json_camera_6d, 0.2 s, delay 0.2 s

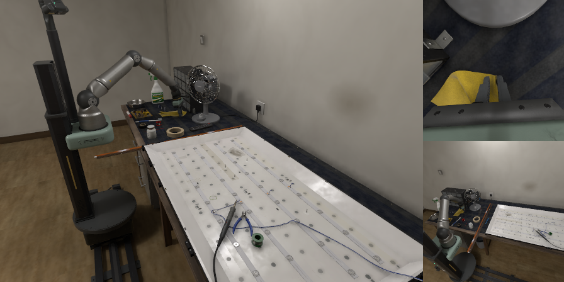R -238 -203 1929, 15 89 44, -19 46 -87, 14. Base. Camera 677, 0 -90 -44
{"arm": {"position": [-0.238, -0.203, 1.929], "rotation": [0.970, -0.043, -0.241, -0.194, 0.462, -0.865], "gripper": 0.014}, "base": [0.000, 0.000, 0.000]}

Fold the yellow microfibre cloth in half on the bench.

{"arm": {"position": [-0.237, -0.202, 1.932], "rotation": [0.970, -0.043, -0.240, -0.194, 0.461, -0.866], "gripper": 0.007}, "base": [0.000, 0.000, 0.000]}
